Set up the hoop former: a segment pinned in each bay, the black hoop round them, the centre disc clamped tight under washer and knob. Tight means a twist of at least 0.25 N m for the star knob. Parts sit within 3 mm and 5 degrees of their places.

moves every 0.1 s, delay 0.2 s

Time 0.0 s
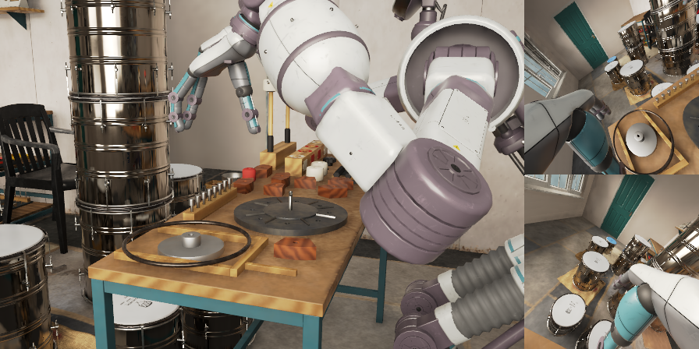C513 R467515644500600500407500536119t521487652i530630654m506630655e556541681 L480527486500600500593500464119t521513652i530370654m506370654e547538393

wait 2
R500501500 L500501500
Re502499500 Le502500501
hold
Re505496500 Le503499501
Re506497500 Le504500501
Re507495500 Le505499502
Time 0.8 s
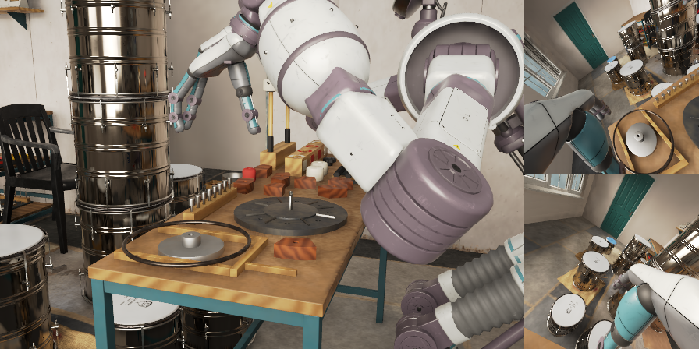C513 R466514644500600500407500536119t521487652i530630654m506630655e557541681 L480527486500600500593500464119t521513652i530370654m506370654e548538393

R500502500e507496500 Le505499502
Re508495500 L500501500e506499502
Re508494500 Le506498502
Re509493500 Le507498502
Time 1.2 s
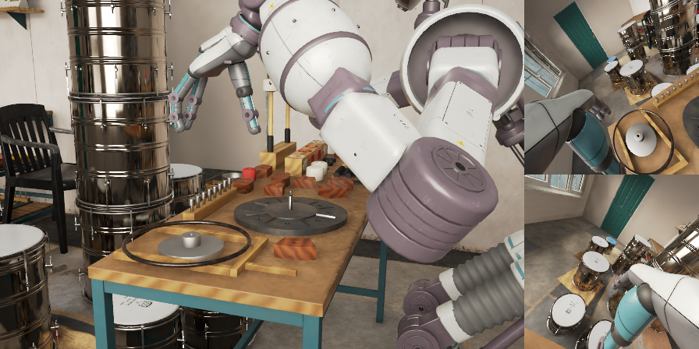C513 R467515644500600500407500536119t521487652i530630654m506630655e559539681 L480527486500600500593500464119t521513652i530370654m506370654e549538394

Re510493500 Le508498503
Re510492500 Le509497503
Re511492500 Le509497503
R500501500e511491500 Le510497504
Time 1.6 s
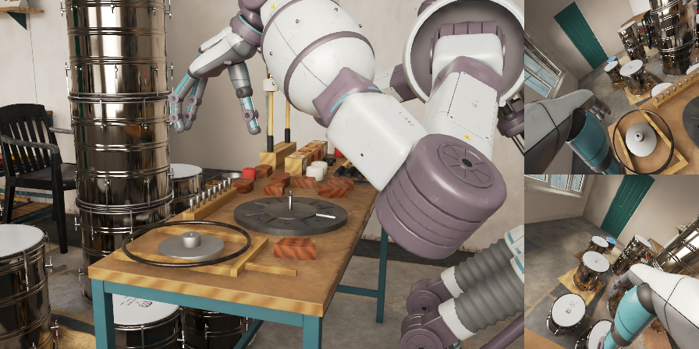C513 R467515644500600500407500536119t521487652i530630654m506630655e563536681 L480527486500600500593500464119t521513652i530370654m506370654e552537395

R500501500e511490500 Le511496504
Re511490499 Le511496504
Re511490499 L500501500e511495504
Re511490499 Le512495504
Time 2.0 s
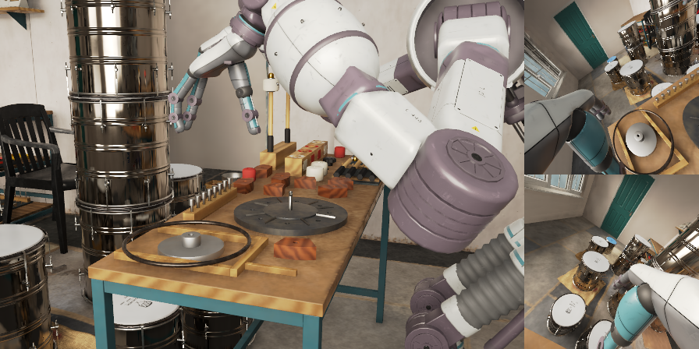C513 R467515644500600500407500536119t521487652i530630654m506630655e567532681 L480527486500600500593500464119t521513652i530370654m506370654e556536396

R500501500e512489499 Le512494504
Re512488499 Le512493504
Re512488499 Le513493504
Re512487499 Le513493504
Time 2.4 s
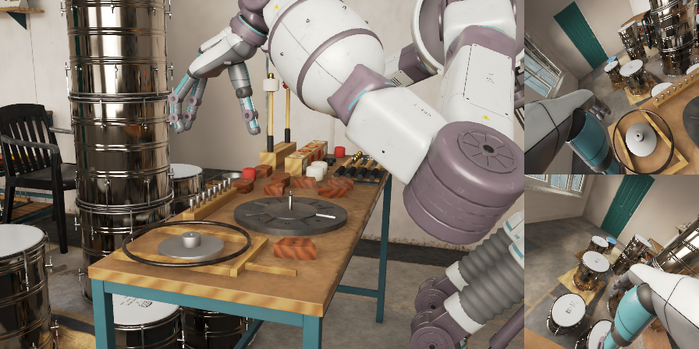C513 R466515644500600500407500536119t521487652i530630654m506630655e572528681 L480527486500600500593500464119t521513652i530370654m506370654e561534398

Re512487499 Le513492504
Re512486498 Le513491504
Re513486498 Le514491504
Re513485498 Le514490504
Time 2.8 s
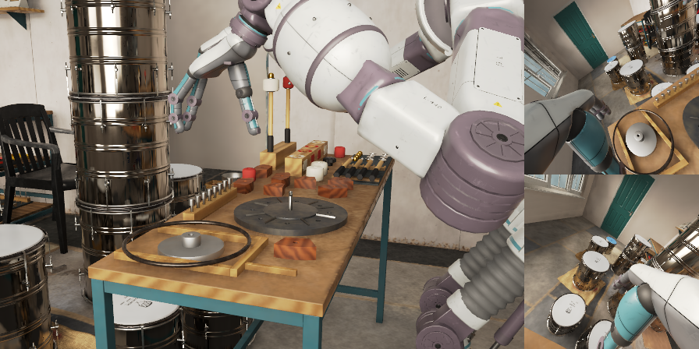C513 R467515644500600500407500536119t521487652i530630654m506630655e576523680 L480527486500600500593500464119t521513652i530370654m506370654e566530399

Re513484497 Le514490505
Re513483497 Le514489505
Re513482496 Le514489505
Re514482496 Le514488505
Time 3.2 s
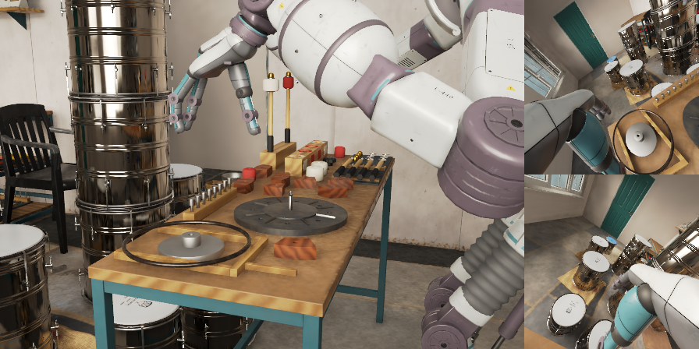C513 R467515644500600500407500536119t521487652i530630654m506630655e581516679 L480527486500600500593500464119t521513652i530370654m506370654e572526401

Re514480496 Le513488505
Re512482496 Le511490505
R500499500e509486496 L501499500e509492504
Re507489496 Le507493503
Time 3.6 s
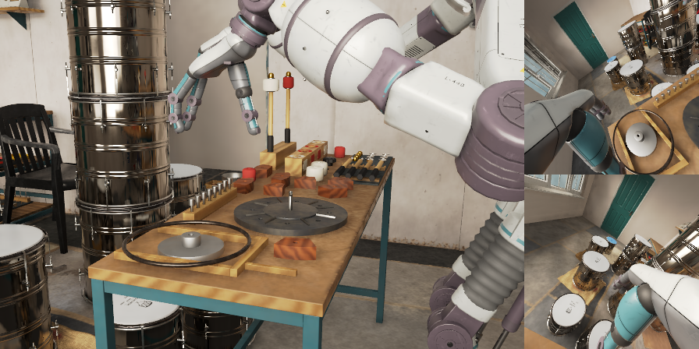C513 R467515644500600500407500536119t521487652i530630654m506630655e587508677 L480527486500600500593500464119t521513652i530370654m506370654e577521403

R500498500e506490497 Le505494502
R500497500e505491497 L499498500e504495502
Re504493498 Le503496502
hold
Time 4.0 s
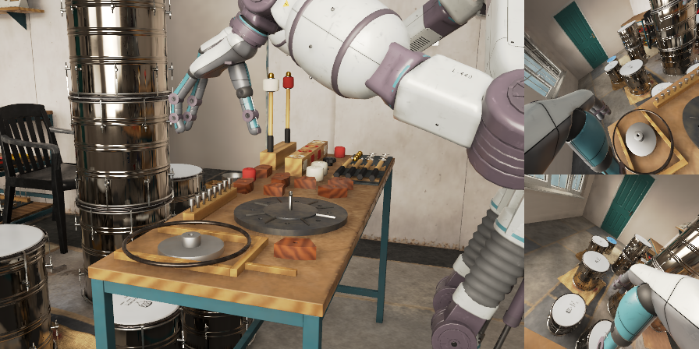C513 R467515644500600500407500536119t521487652i530630654m506630655e590503676 L480527486500600500593500464119t521513652i530370654m506370654e581518404

hold
hold
hold
hold
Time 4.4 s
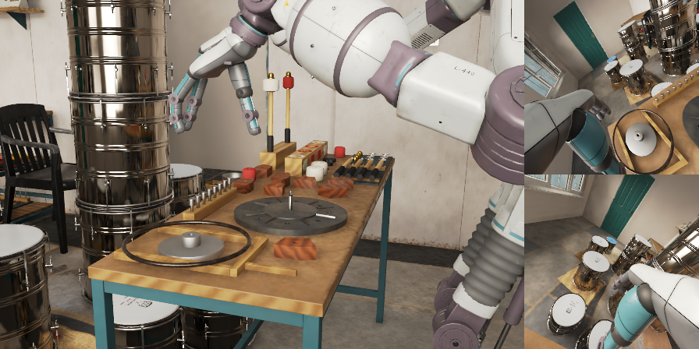C513 R467515644500600500407500536119t521487652i530630654m506630655e591502675 L480528486500600500593500464119t521513652i530370654m506370654e582518405

hold
R504502500t500501500i500499500 L503501501500503500500t500499500i500501500
R507505500m500498500 L505504501500506500500m500502500
R513510500500499500500t500503501i500498501 L509508502500509500500t500496501i500502501
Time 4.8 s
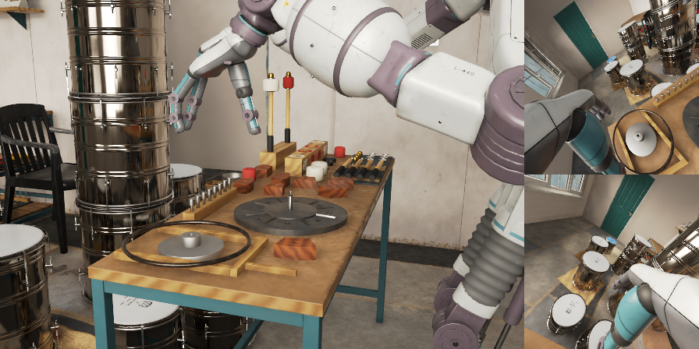C513 R467515644500600500407500536119t521487652i530630654m506630655e591502675 L480527486500600500593500464119t521514652i530370654m506370654e581518405

R516513500t500503501i500497501 L512510503500512500500t500497501i500503501
R521518501500499500500 L515514503500516500500t500497501
R523520501500499500500t500503501m500498500 L517516503501518500500t500497500i500503500m500502500
R524521500i500498500m500495500 L518517503501519500500t500498500i500502500m500505500
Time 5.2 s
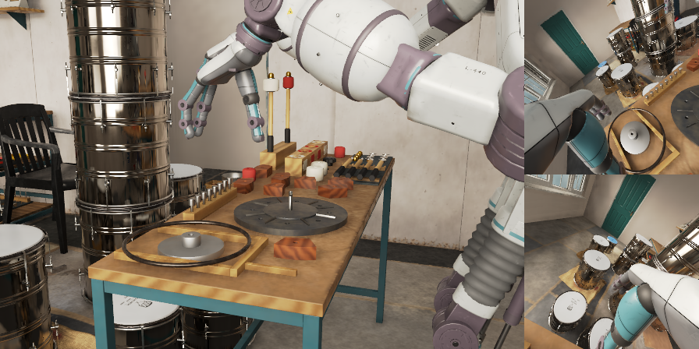C513 R472520644500600500406500535118t521489653i530627654m506628654e596504677 L484531487500600500587500450117t522510653i530373654m506372654e585517403

R525522500500499500500t500507502i500496501m500498500e528506507 L517517503500519500500t500493501i500503501m500502500
R524521501t500501500i500499500m500499500 L517517503500519500500t500498500i500501500m500501500
R524521501500499500500t500502500i500497500m500497500 L517518503501519500500t500497500i500504500m500503500
R524525500499498499500t500500499i500497499m500495500 L518519503501519499500m500505500
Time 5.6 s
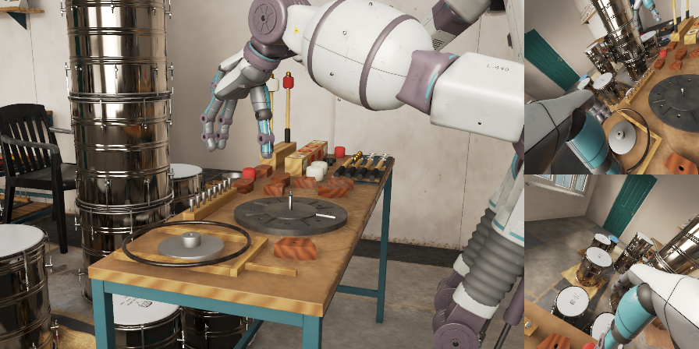C513 R482529644500600500406500534110t521494654i530623655m506625654e607508679 L491538488500600499570500429109t522505654i530377655m506375654e591514399

R524523500t500502499m500495500 L517517503500518499500t500497500i500503500m500505500
R524521501500499500500t500503499i500497499m500495500 L517517503500518500500i500503500m500505500
R524522501500499500500t500504500i500496500m500495500 L518518504500519500500t500492501i500504500m500502500
R524522501i500498500m500499500 L518517504500519499500t500480501i500512501m500506500
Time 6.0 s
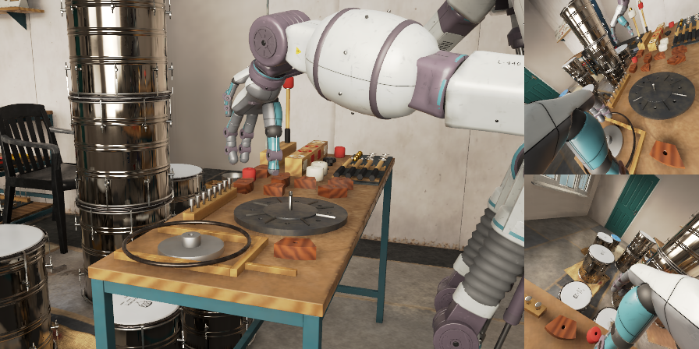C513 R492538644500600500405500532104t522496653i530619654m506621654e619511682 L499546490500600500548500412102t522503653i530381655m506380654e595510396

R523522501500499500500t500511501i500492501m500496500 L517516504500519499500t500499500i500500499m500502500
R523523501t500501500i500498500m500498500 L518517503500519499500t500502499i500501499m500505500
R524523501500498499500t500503500i500495500m500495500 L518518503500519500500t500500499i500501500e498498499
R524522500i500501500m500499500 L518518503500519500500t500483500i500511501m500507500
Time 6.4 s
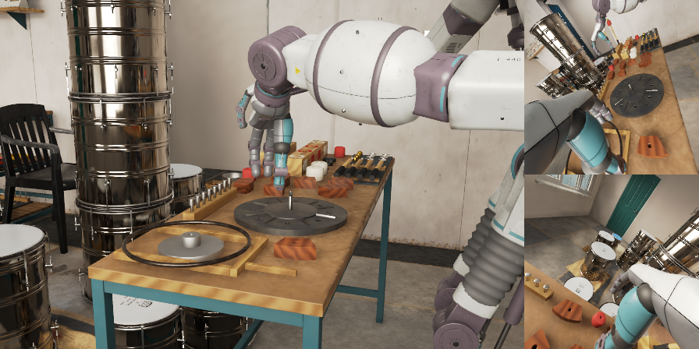C513 R502548644500600500405499531091t522503654i530613655m506616654e630513684 L506553491500600500522500403086t522492654i530387655m506384654e594507394

R524521500500499500500t500509500i500494500m500497500 L517517503500518499500t499500500i500503500m500502500
R521520500t500499500i500499500m500499500 L515515503500516499500t500502500i500498500
R518517500500499500500t500501500i500497500m500495500e519496505 L513513503500514499500t500507499i500498499m500502500
R513512499t500500499i500499500m500499500 L510510502500511499500
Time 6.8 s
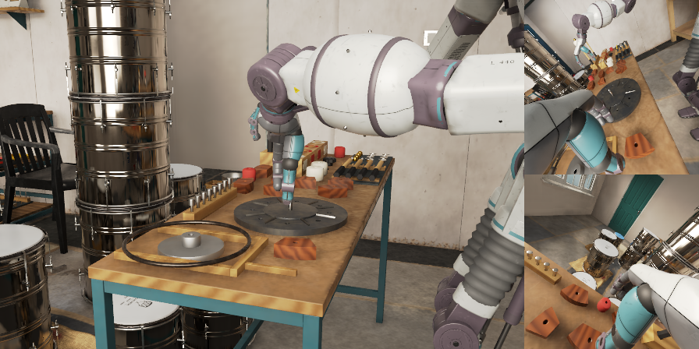C513 R512557644500600500404500529084t522507654i530610655m506613654e641513685 L514560492500600500496500400077t521488654i530393655m506389654e593506393

R510508500t500513500i500492500m500496500 L506507501500508500500
R505504500t500500499i500499500m500498500 L503504501
Rt500503500i500498500 L501501500
Rt500495500i500504500
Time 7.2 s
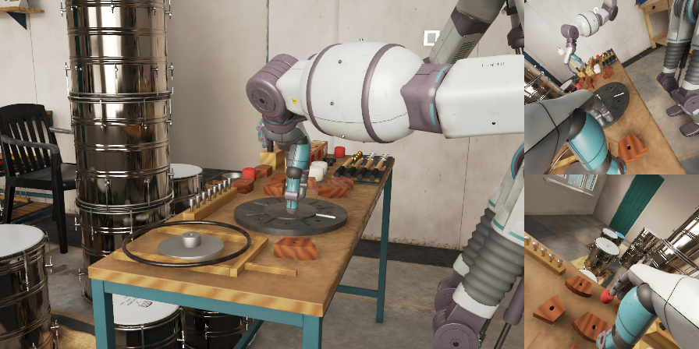C513 R517561644500600500404500528075t522512653i530605655m506610654e647512686 L517564493500600500481500402080t522492653i530392654m506391654e591505393

Rt500498500i500502500
Lt500499500i500501500m500501500
L501504501
L501508501t500498500i500502500m500502500
L501514501
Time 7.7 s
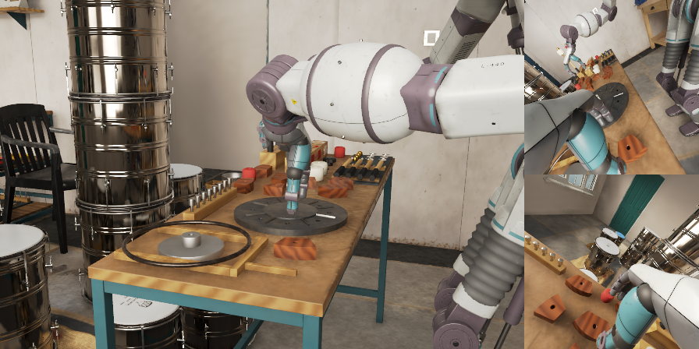C513 R517562644500600500404500528080t521508653i530608655m506609654e648512686 L517564493500600500482500402080t522492653i530392654m506391654e591505393

R500500500 L500519502t500498500i500502500
L500524502t500497500i500502500
L501527501t500499500i500501500m500501500
L502528500
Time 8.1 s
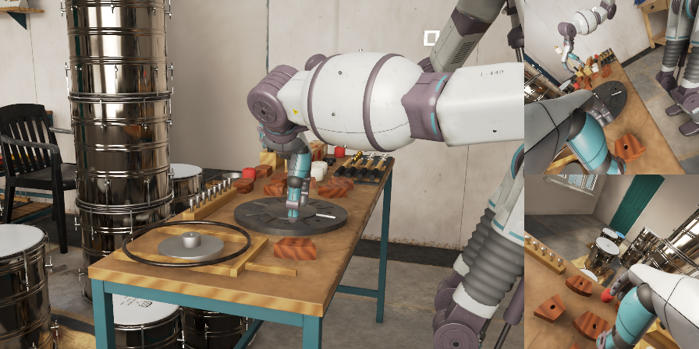C513 R517562644500600500404500528080t521508653i530608655m506609654e648512686 L518570494500600500482500402077t522491653i530394654m506393654e591508395

L501527500m500501500
L500523500
L500520501
L500516500
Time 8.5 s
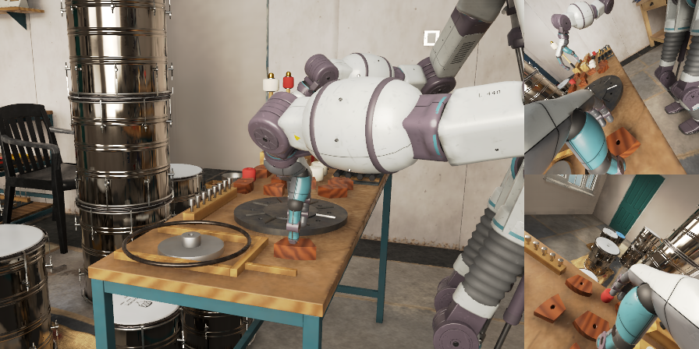C513 R517562644500600500404500528080t521508653i530608655m506609654e648512686 L518581494500600500482500402074t522489653i530395654m506394655e593512397

L500511500
L500505500
hold
L500500500
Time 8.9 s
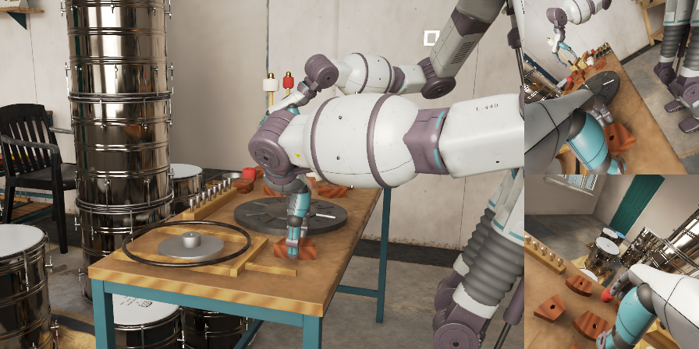C513 R517562644500600500404500528080t521508653i530608655m506609654e648512686 L518588494500600500482500402074t522489653i530395654m506394655e594515399

Lt500496500i500504500m500504500
Lt500492500i500508500m500507500
Lt500489500i500511500m500510500
Lt500489500i500511500m500511500
Lt500490500i500506500m500511500
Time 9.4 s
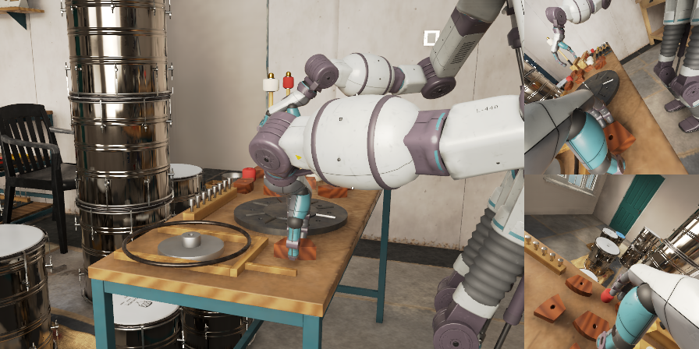C513 R517562644500600500404500528080t521508653i530608655m506609654e648512686 L518588494500600500482500402068t522486653i530398654m506397655e594515399

Lt499498500i500504500m500505500
Lt500502500i501500500m500500499
Lt500494499i500505499m500502499
Lt501483497i500510498m500505498
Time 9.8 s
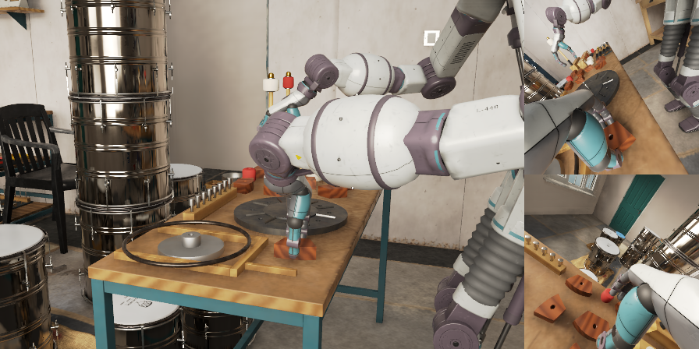C513 R517562644500600500404500528080t521508653i530608655m506609654e648512686 L518588494500600500482500402049t522477653i530407654m506408655e594515399

Lt502477495i499514497m500508498
hold
Lt502478495i500516497m500509498
Lt501478496
hold
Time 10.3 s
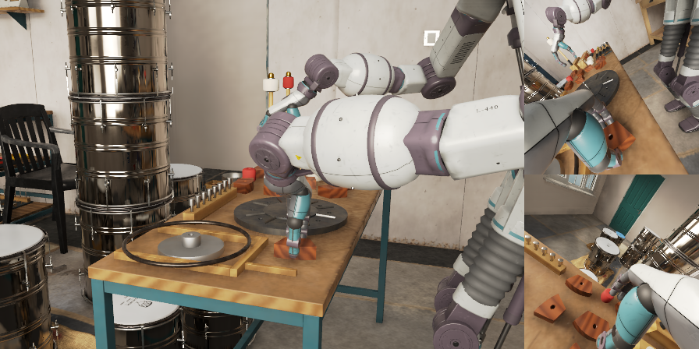C513 R517562644500600500404500528080t521508653i530608655m506609654e648512686 L518588494500600500482500402046t522475653i529409654m506408654e594515399

hold
L500495500e500501501
L500489500
L500482501
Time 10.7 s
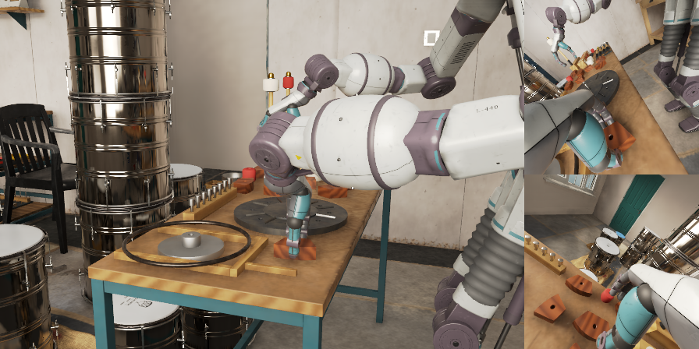C513 R517562644500600500404500528080t521508653i530608655m506609654e648512686 L518588494500600500482500402046t522476653i530410654m506409654e594515399

L501478503500498500500
L504478513500493500500
L508481523500488499500
L511487530500484499500
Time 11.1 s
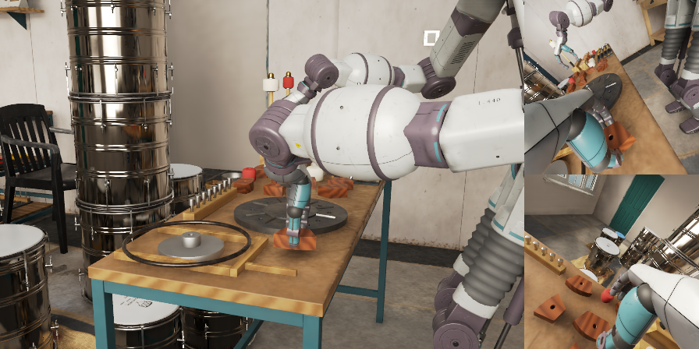C513 R517562644500600500404500528080t521508653i530608655m506609654e648512686 L518582495500600500483500402046t522476653i530410654m506409654e594513398

L512492531500483500500e518519513
L513497532500483501500e522524518
L512498533500483501500e523527522
L512499533501482500500
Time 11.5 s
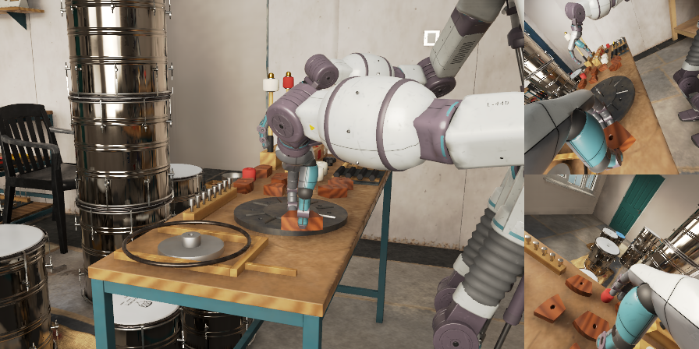C513 R517562644500600500404500528080t521508653i530608655m506609654e648512686 L522576505501600500503500400046t521476653i530410654m506409654e598517401

L511500533501482500500
L511501533500482501500
L512501533500483501500
L512501532500483501500e531531542
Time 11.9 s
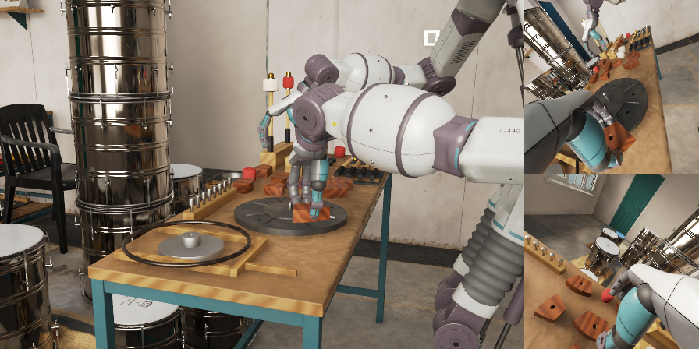C513 R517562644500600500404500528080t521508653i530608655m506609654e648512686 L527576519501600500528500404046t521476653i530410654m506409654e607529411

L512503531500483500500t503477495i499514497e532530546
L510506527500485500500
L508510522500489501500
L505511515500493501500
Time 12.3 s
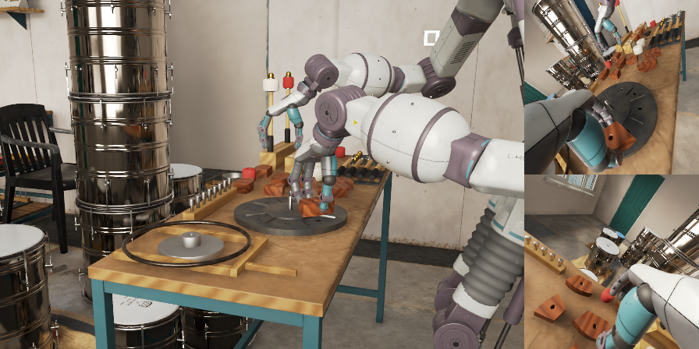C513 R517562644500600500404500528080t521508653i530608655m506609654e648512686 L532577532501600500551500414046t522476653i530410654m506409654e619541428

L504510509500495500500
L502506504
hold
hold
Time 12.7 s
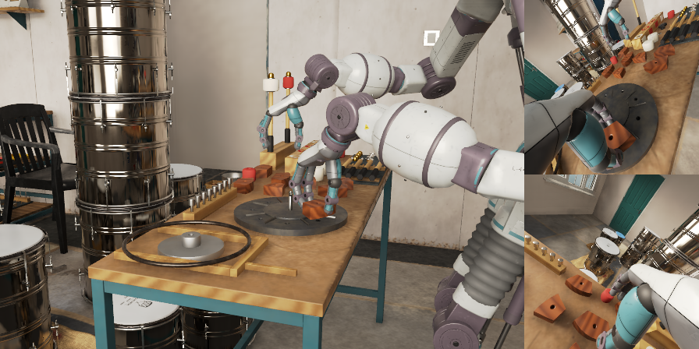C513 R517562644500600500404500528080t521508653i530608655m506609654e648512686 L534581539501600500562500421046t522476653i529410654m506409654e627546438

hold
L499502501
L498504501
L498504500
L499504500t501477495
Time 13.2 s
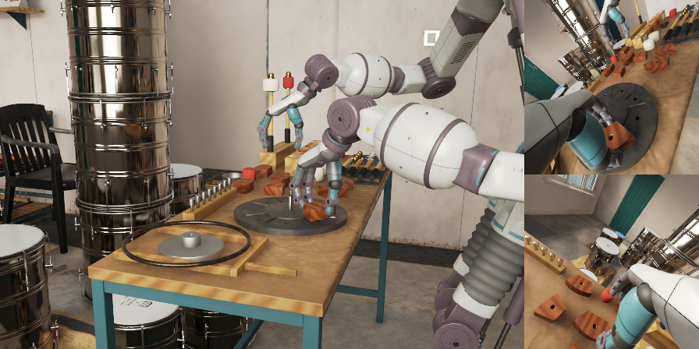C513 R517562644500600500404500528080t521508653i530608655m506609654e648512686 L534582539500600500562500422046t522476653i529410654m506409654e627547439

L500504500
L501504500
L501504500
L501505500
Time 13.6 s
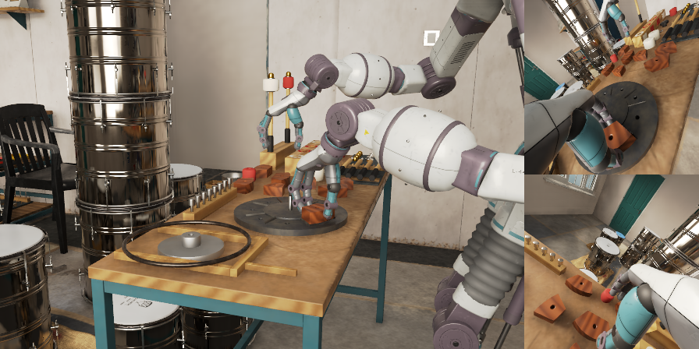C513 R517562644500600500404500528080t521508653i530608655m506609654e648512686 L534583539500600500562500422046t522476653i529410654m506410654e627547439

L500505500
L500505499499500500500
hold
L500504500
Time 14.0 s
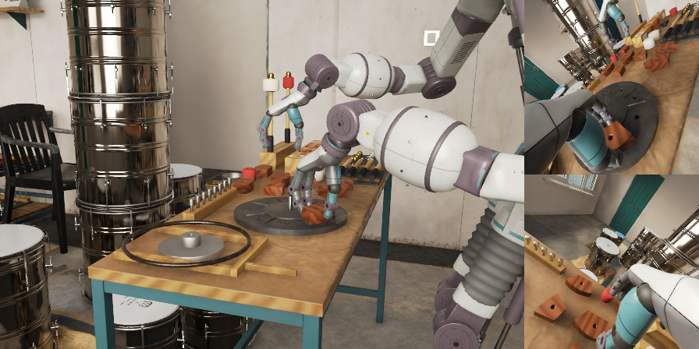C513 R517562644500600500404500528080t521508653i530608655m506609654e648512686 L534584539500600501562501422046t522477653i529410654m506410654e628547439

hold
L500502499
L501501498
L502501498
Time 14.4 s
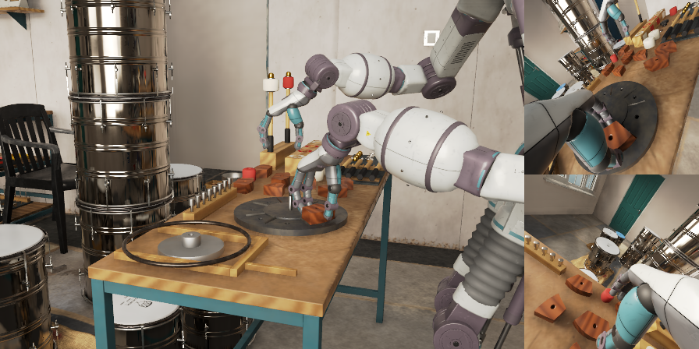C513 R517562644500600500404500528080t521508653i530608655m506609654e648512686 L534584539499600500562501422046t522477653i529410654m506410654e628547439

L502501498
L501501499
L500502499t500476495m501507499
L500502500
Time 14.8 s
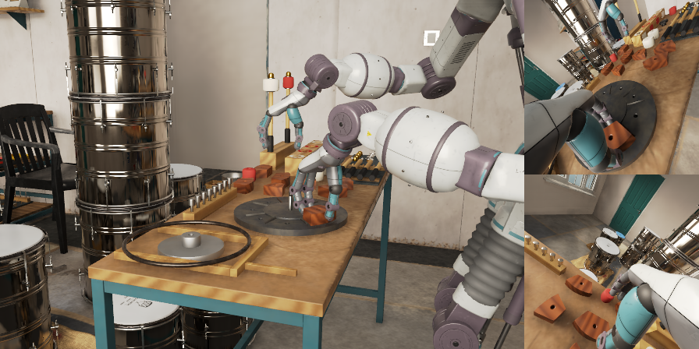C513 R517562644500600500404500528080t521508653i530608655m506609654e648512686 L535584539500600500562500422046t522476653i529410654m506410654e629546438

L499501501
L498501502
hold
hold
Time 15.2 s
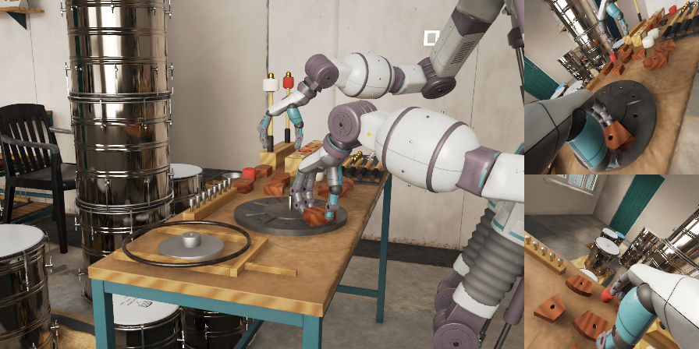C513 R517562644500600500404500528080t521508653i530608655m506609654e648512686 L534584539500600500562500422046t521476653i529410654m506409655e629546439

hold
L500501501
L499501502
hold
hold
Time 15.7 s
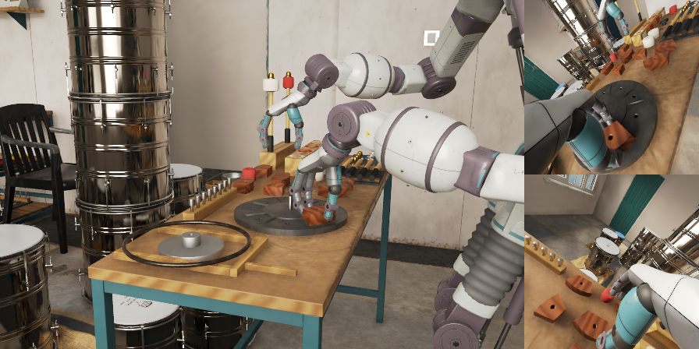C513 R517562644500600500404500528080t521508653i530608655m506609654e648512686 L534584539500600500562500422046t521476653i529410654m506409655e628547439

hold
Lt501488498i500507499m500504499
Lt501500500i500501500m500501500
Lt500501500i500499500m500499500
hold
Lt500499500i500499500m500498500
Lt499500500i500498500m500498500
Lt500504500i500495500m500495500
Lt500508500i500491500m500491500
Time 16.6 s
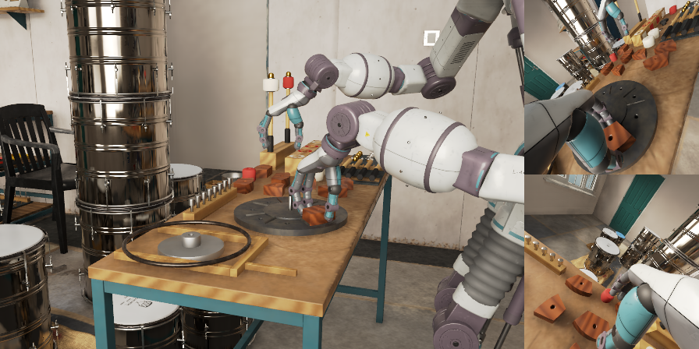C513 R517562644500600500404500528080t521508653i530608655m506609654e648512686 L534585540500600500562500422051t521479653i529409654m506408655e628547439

Lt500508500i500492500m500491500
Lt500504500i500494500
hold
hold
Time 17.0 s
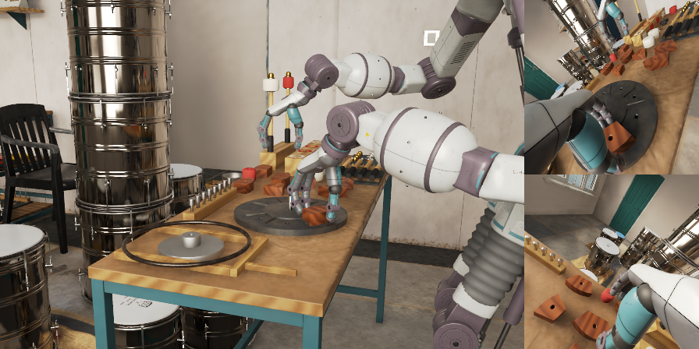C513 R517562644500600500404500528080t521508653i530608655m506609654e648512686 L534585540500600500562500422067t521487653i529400654m506399655e628547439

L500497500t500499500
L500490500
L499481499
L499472498
L494466492500502500500e484499494
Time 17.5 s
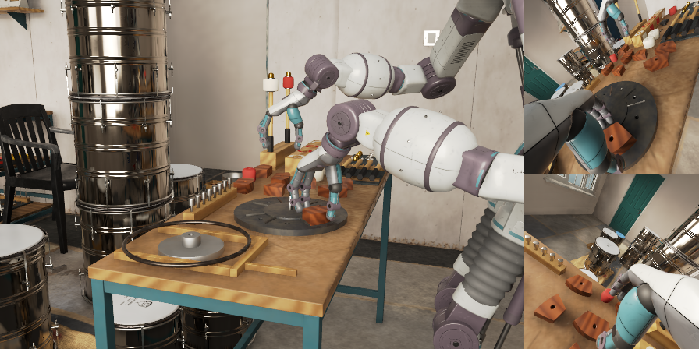C513 R517562644500600500404500528080t521508653i530608655m506609654e648512686 L534583540500600500562500422068t521486653i529398654m506397655e628547439

L486465483500504500500
L478467476500505500500
L474471472500505499500
L472473471500506499500m500501500
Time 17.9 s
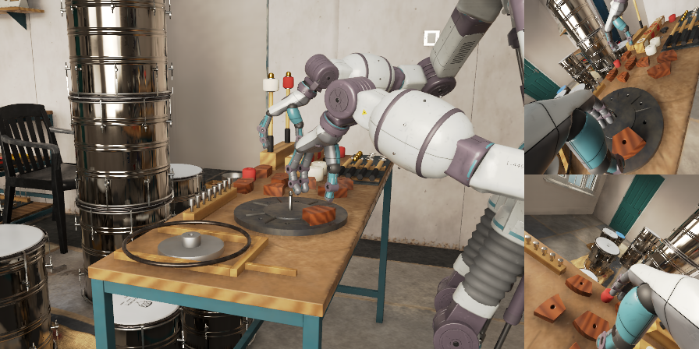C513 R517562644500600500404500528080t521508653i530608655m506609654e648512686 L531570536499600500560500420068t521486653i529398654m506397655e621546436

L471475471500506499500e467484476
L470476471500506500500t500498500i500501500e469484479
L469478471500505500500t500499500m500501500
L468480471500505500500
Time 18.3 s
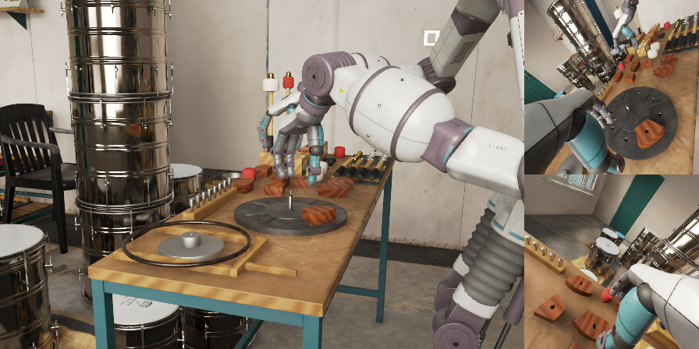C513 R517562644500600500404500528080t521508653i530608655m506609654e648512686 L520558525500600500553500415068t521486653i529398654m506398655e607540425

L467481471500506500500t500494500i500504500m500502499
L466482471500506500500t500499500i500502500m500502500e472482485
L466484471500506499500t500498500m500501500e473484489
L465486472499506499500t501493500i500505500m500503500e473485490
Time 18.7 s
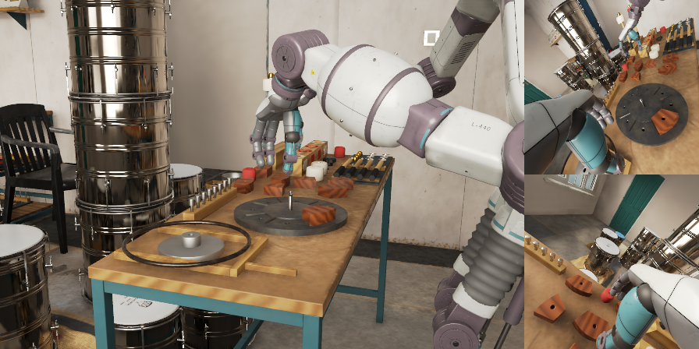C513 R517562644500600500404500528080t521508653i530608655m506609654e648512686 L507550513500600500546501411065t521484653i529400654m506399654e595532417

L463488472499506500500t500499500i500501500m500501500
L465491473500505500500t500497500i500504500m500504500
L469493475500504500500t500498500m500501500
L476496480500503500500t500491499i500506500m500503500
